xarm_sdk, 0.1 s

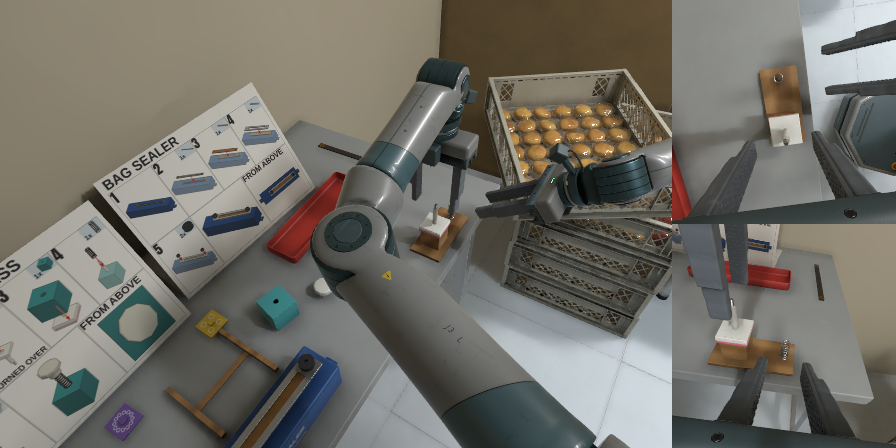R 641 -131 87, 73 32 -60, 41 -91 0, 43. L 683 -21 134, 0 0 -100, -91 -41 0, 71. Camera 180 427 782, 63 -28 -72, -51 -85 -11
right.set_servo_cartesian([641.4, -130.8, 87.2, 179.8, -52.9, 24.2])
right.set_gripper_position(284)
left.set_servo_cartesian([682.8, -20.8, 134.4, 180.0, 0.1, -65.9])
left.set_gripper_position(471)

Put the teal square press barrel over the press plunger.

right.set_servo_cartesian([641.2, -130.7, 86.9, 179.8, -52.9, 24.2])
left.set_servo_cartesian([683.5, 10.7, 163.0, 180.0, 0.2, -66.7])
left.set_gripper_position(497)
